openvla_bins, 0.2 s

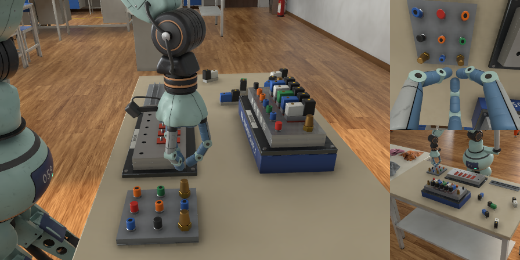R -23 62 702, 1 91 42, 42 -39 82, 9, tips 0 -14 143, 10 6 142, -11 6 142. Base. Camera 1294, -2 -90 -44

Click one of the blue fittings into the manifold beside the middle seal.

133 143 112 131 137 131 34 128 128 128 129 128 128 128 128 127 128 128 128
